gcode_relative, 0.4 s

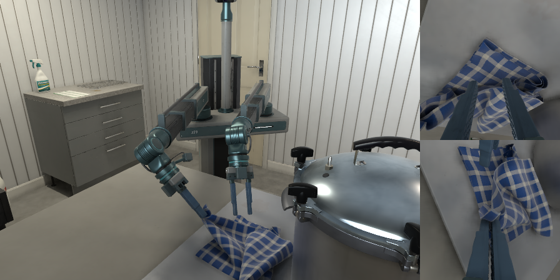R 811 -286 94, 35 57 -74, 81 21 54, 3. L 783 -154 65, 50 -5 -86, 9 100 0, 34. Camera 1536 -403 597, -92 18 -35, 20 98 -1

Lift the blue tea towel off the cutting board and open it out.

T1 G91 G1 X-0.1 Y0.7 Z-33.2 A0.0 B0.0 C0.0 S5.7
T2 G91 G1 X0.0 Y-1.0 Z-33.2
